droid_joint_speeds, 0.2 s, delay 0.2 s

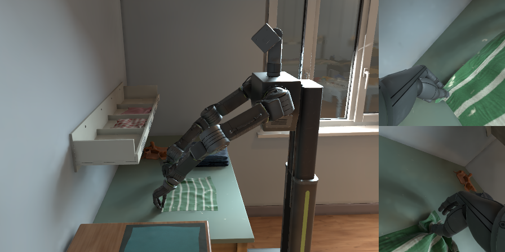R joints 56 9 -92 49 32 -78 120, 578 -144 31, 0 0 -100, 47 -88 0, 31, tips 13 17 105, 17 61 106, 3 61 106, -11 61 102, -23 62 92. L joints 70 23 -124 66 35 -30 87, 584 144 26, -5 1 -100, -99 10 5, 0, tips 13 -34 106, 14 -44 106, 4 -42 106, -11 -39 103, -24 -40 92. Torso joints 827. Base. Camera 425 1528 867, 1 -95 -31, -100 -1 -2

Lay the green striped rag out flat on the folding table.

[0.00, 0.00, 0.00, 0.00, 0.00, 0.00, 0.00, 0.63, 0.000, 0.000, 0.000, 0.000, 0.000, 0.000, 0.000, 0.000, 0.000, 0.000, 0.000, 0.000, 0.000, 0.000, 0.000, 0.00, 0.00, 0.00, 0.00, 0.00, 0.00, 0.00, 1.00, 0.000, 0.000, 0.000, 0.000, 0.000, 0.000, 0.000, 0.000, 0.000, 0.000, 0.000, 0.000, 0.000, 0.000, 0.000, 0.000, 0.000, 0.000, 0.00]
